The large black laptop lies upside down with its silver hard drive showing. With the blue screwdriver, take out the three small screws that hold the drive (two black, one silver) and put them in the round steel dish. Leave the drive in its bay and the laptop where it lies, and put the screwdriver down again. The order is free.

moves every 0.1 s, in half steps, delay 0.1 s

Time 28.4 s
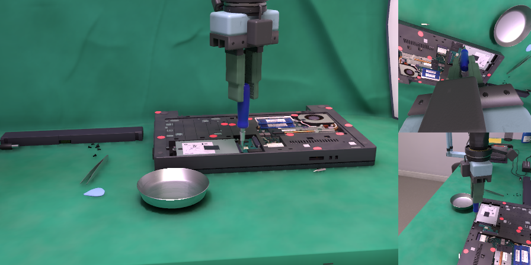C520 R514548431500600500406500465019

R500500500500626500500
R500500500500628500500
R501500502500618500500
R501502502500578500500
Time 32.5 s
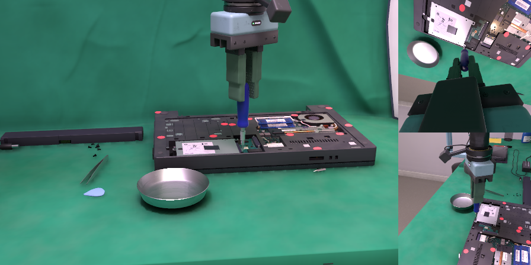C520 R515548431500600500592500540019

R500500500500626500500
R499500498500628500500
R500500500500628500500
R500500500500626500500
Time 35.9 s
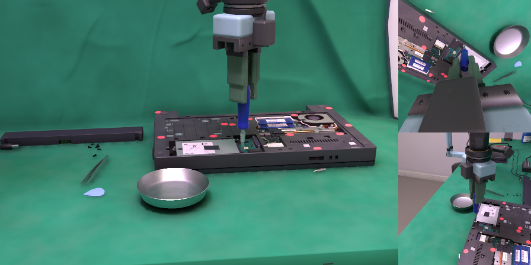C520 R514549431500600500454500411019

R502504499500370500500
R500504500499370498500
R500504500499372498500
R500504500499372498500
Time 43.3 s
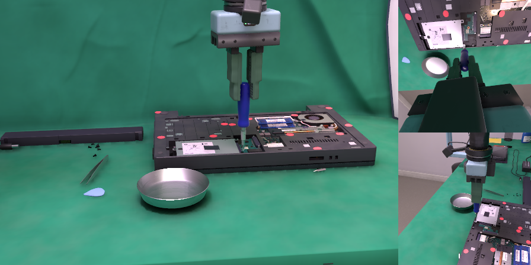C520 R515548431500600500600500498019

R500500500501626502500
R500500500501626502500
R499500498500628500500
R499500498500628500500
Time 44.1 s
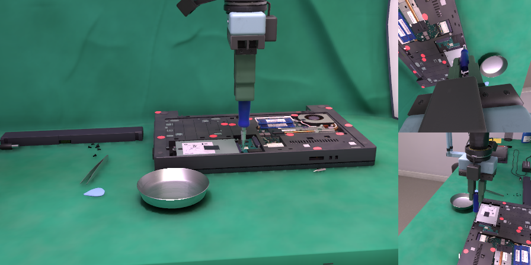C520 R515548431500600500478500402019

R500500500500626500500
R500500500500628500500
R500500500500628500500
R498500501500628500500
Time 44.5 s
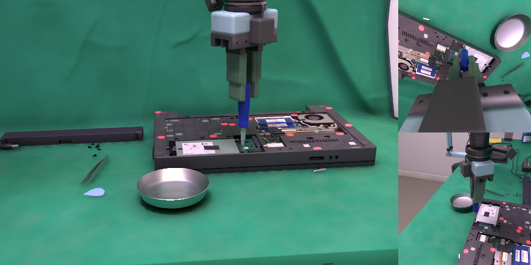C520 R515548431500600500411500455019

R498500501500626500500
R500500500500626500500
R500500500500618500500
R500502500500578500500
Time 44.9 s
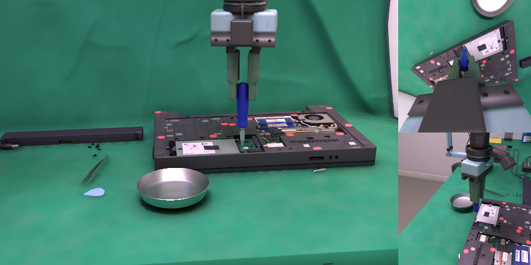C520 R514548431500600500408500540019

R500504500500532500500
R500506500
R500506500500502500500
hold
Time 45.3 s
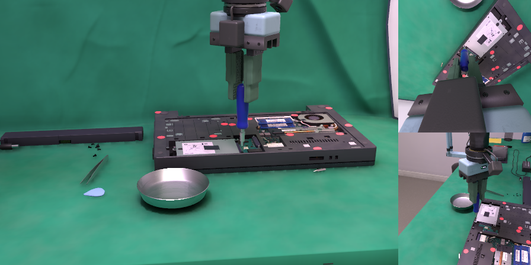C520 R514548431500600500420500560019

hold
R500504500500452500500
R500504500500406500500
R500504500500380500500
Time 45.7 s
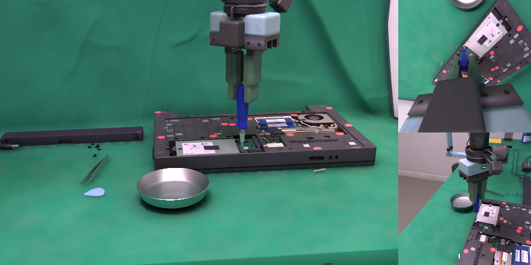C520 R514549431500600500410500544019

R500504500500380500500
R502504499500378500500
R502504499500376500500
R502504499500376500500
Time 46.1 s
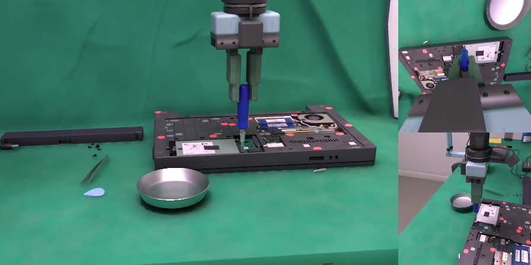C520 R514548431500600500407500464019

R502504499500378500500
R502504499500378500500
R502504499501378497500
R502504499501378497500
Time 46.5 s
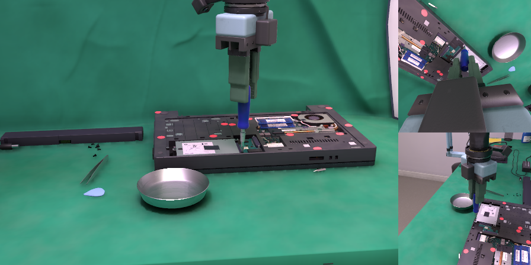C520 R515548431499600500465500406019

R503504501499378498500
R503504501499376498500
R503504501499376498500
R503504501502378499500
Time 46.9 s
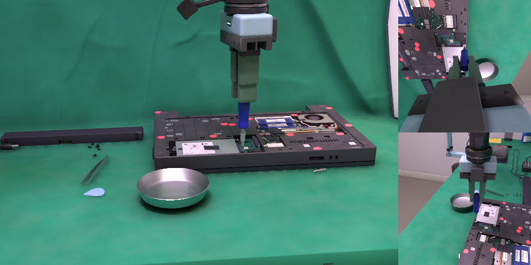C520 R515548431500600500546500411019

R503504501500378500500
R501504502501378497500
R501504502501378497500
R500504500501376497500
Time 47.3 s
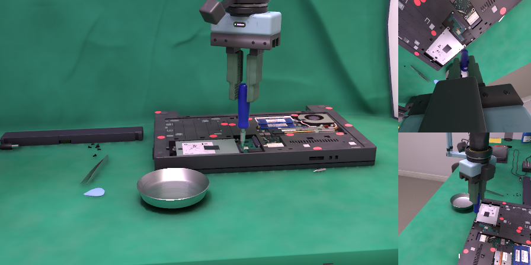C520 R515548431500600500597500475019

R501504502502378499500
R501504502500378500500
R501504502500378500500
R500504500502378499500
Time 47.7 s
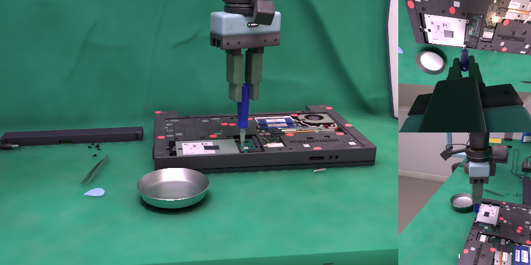C520 R515548431499600499583501555019

R500504500502380499500
R500504500502380499500
R500504500500384500500
R500502500500424500500
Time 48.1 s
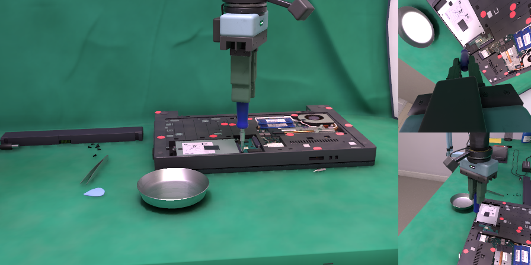C520 R515548431500600500516500599019

R500498500500466500500
R500494500
R500490500
R500484500
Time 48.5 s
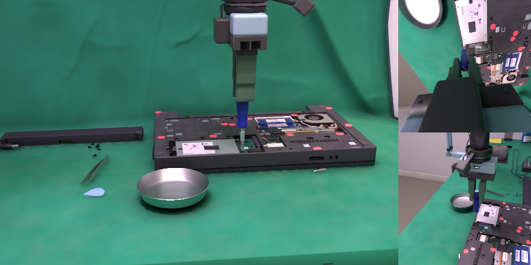C520 R515548431500600500492500600019

R500480500
R500486500
R500494500
hold
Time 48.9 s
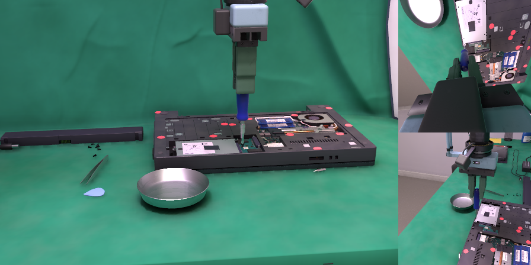C520 R515545431500600500492500600019

hold
R494498496500514500500
R488494492500534500500
R476492484500562500500
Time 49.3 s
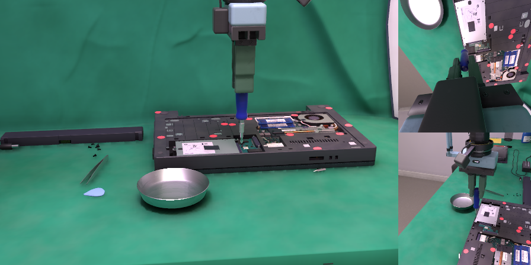C520 R513544430500600500502500600019

R467492477500588500500
R459494469500608500500
R457498468500616500500
R454500467500618500500
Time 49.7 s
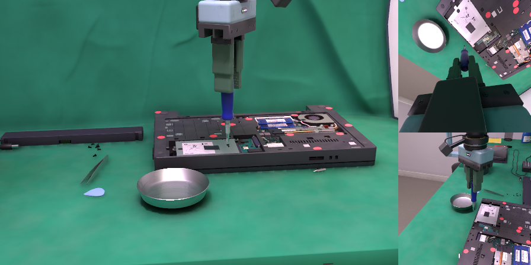C520 R506543425500600500566500575019

R454500467498618501500
R456500466499620503500
R457500468501620502500
R456502466500620500500
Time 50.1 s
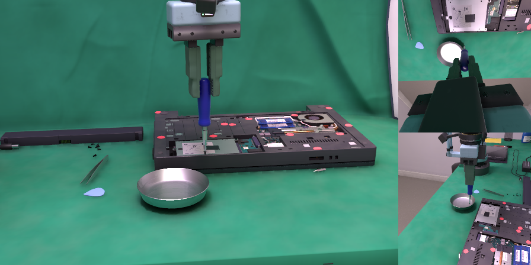C520 R497543418500600500600500502019

R454504467500618500500
R457510470500612500500
R460514471501604502500
R471516477499580503500
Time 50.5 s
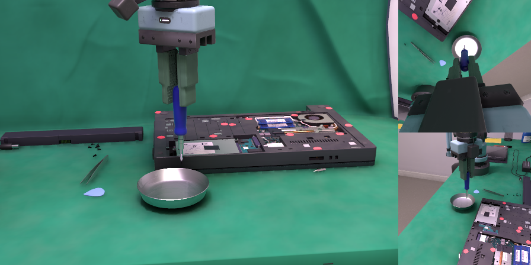C520 R488545411501600500572500431019

R481514486498552501500
R491508493500524500500
R497502497500508500500
R500500500
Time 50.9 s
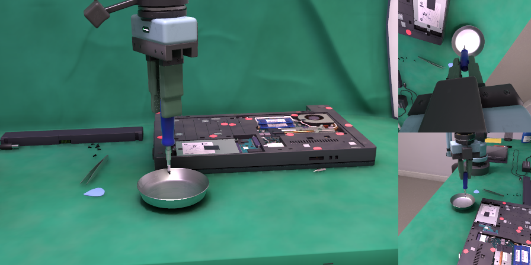C520 R485547409500600500554500416019

R501500502500500500500
hold
R500502500
R500508500
R500516500
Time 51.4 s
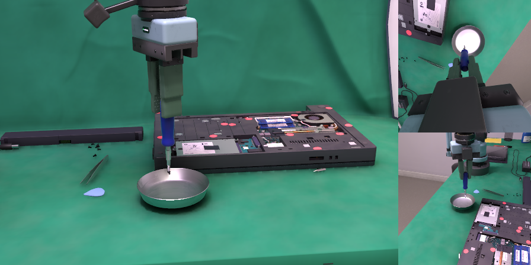C520 R485547410500600500554500416019

R500524500
R500526500
R500522500
R500512500
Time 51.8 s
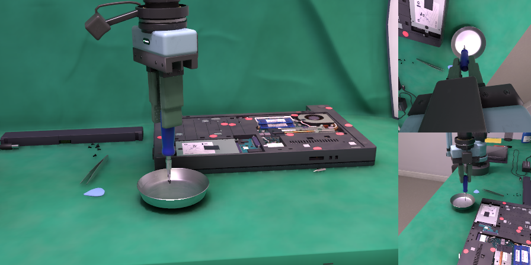C520 R485552410500600500554500416019

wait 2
R500500500
hold
R500498500500502500500
R500492500500510500500
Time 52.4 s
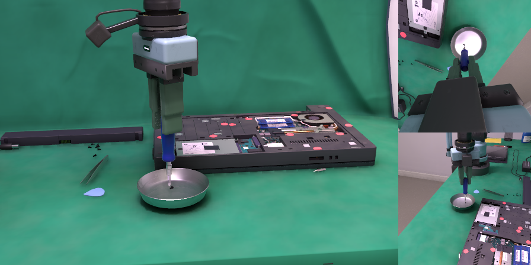C520 R485553410500600500554500416019

R503484503500524500500
R510470513500546500500
R520462527500568500500
R533464545500588500500
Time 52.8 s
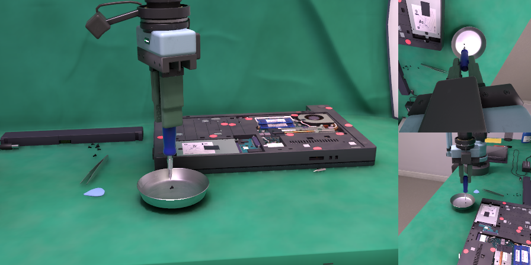C520 R487549411500600500533500405019

R544472560500602500500
R546482563500608500500
R544490560502610499500
R542496556501612497500
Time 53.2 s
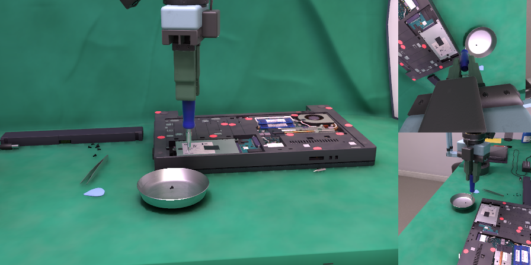C520 R495544423499600499464499407019

R540500555499612498500
R540500555500612500500
R539500553502612499500
R540500555502612499500
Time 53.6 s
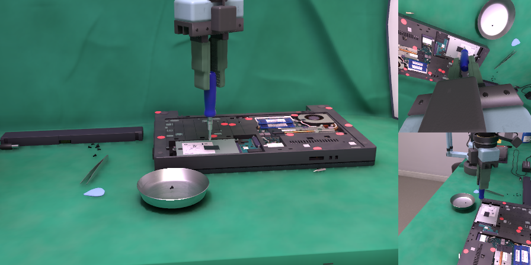C520 R503543434499600499408499460019

R539502553500608500500
R535506548500598500500
R529510538499582498500
R520512527501556497500
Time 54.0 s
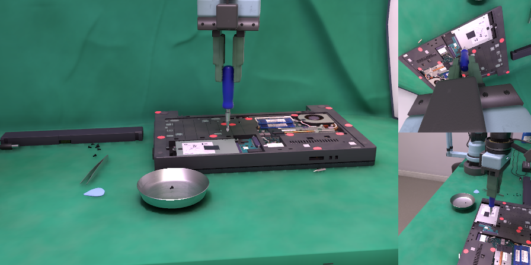C520 R511544444499600500405499530019

R511510517502534499500
R506506508500516500500
hold
hold
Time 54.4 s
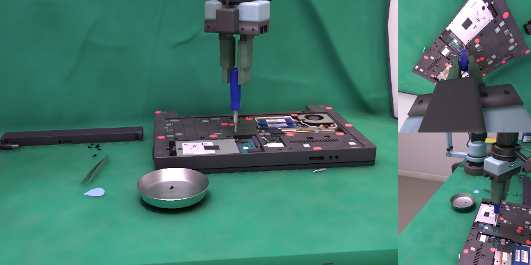C520 R513546447500600500413500550019

hold
hold
R501508497
R501514497
R502516499
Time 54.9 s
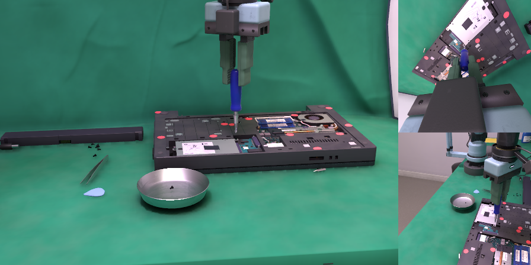C520 R513547447500600500413500550019

R500512500
R500510500
R500510500
hold
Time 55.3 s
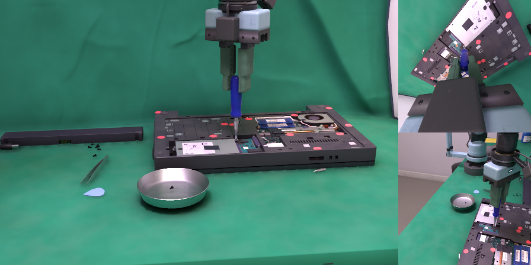C520 R513549447500600500413500550019

hold
R501506502500452500500
R501506502500402500500
R501506502500376500500
R503506501502374499500
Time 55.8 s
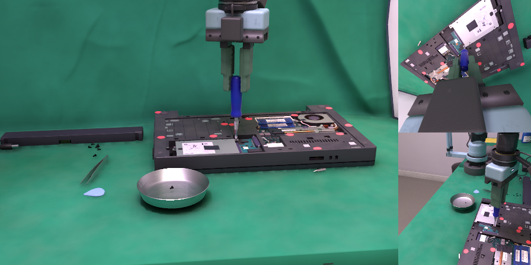C520 R513549447500600499401500510019

R503506501502372499500
R502506499502370499500
R500506500502372499500
R500506500500370500500
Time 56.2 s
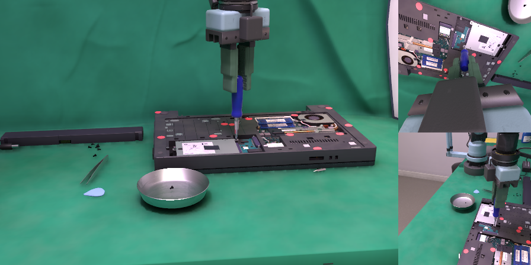C520 R513549447500600500429500430019

R501506502500372500500
R503506501500372500500
R502506499500372500500
R500506500500372500500
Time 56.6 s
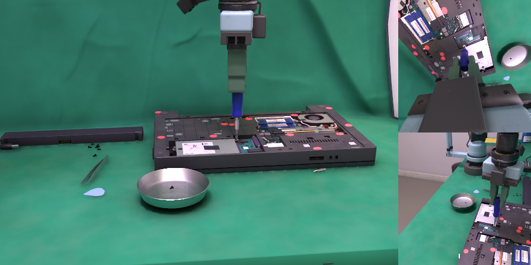C520 R513549447500600500509500400019

R500506500500372500500
R501506502500370500500
R501506502500372500500
R500506500500372500500
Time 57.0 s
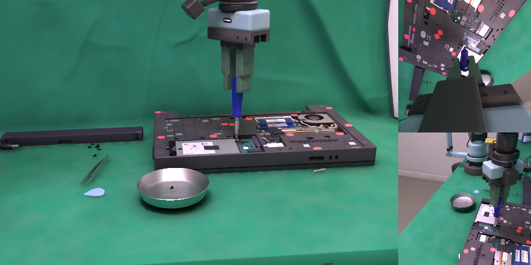C520 R513549447500600500583500444019

R500506500500372500500
R500506500500372500500
R500506500499372498500
R500506500499372498500
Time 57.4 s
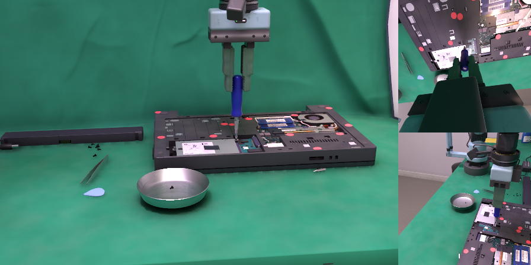C520 R513549447499600500596501527019

R500506500500370500500
R500506500500380500500
R500500500502422499500
R500496500502474499500
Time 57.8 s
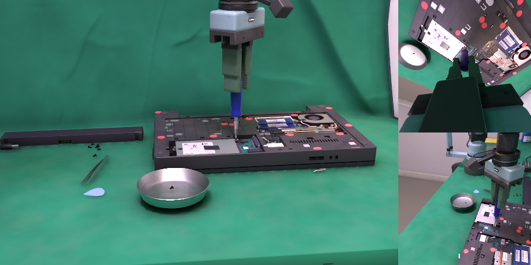C520 R513549447500600500544500590019

R502496499500540500500
R502496499500592500500
R500498500500618500500
R500498500500626500500
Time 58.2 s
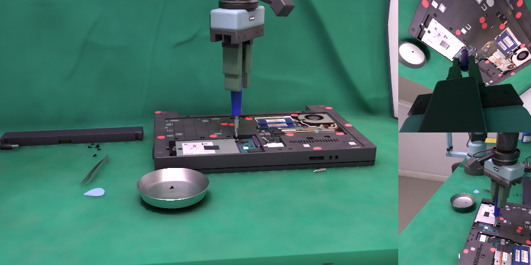C520 R513548447500600500572500569019

R500500500498628501500
R500500500498628501500
R500500500500626500500
R502500499500624500500
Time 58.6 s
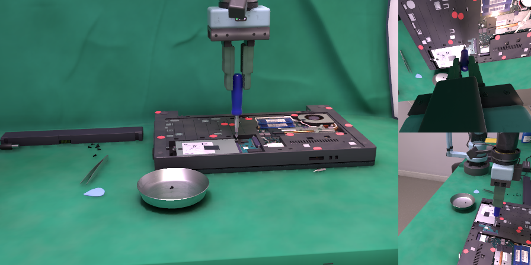C520 R513548447500600500599500488019

R502500499500626500500
R500500500500626500500
R499500498500626500500
R499500498500628500500
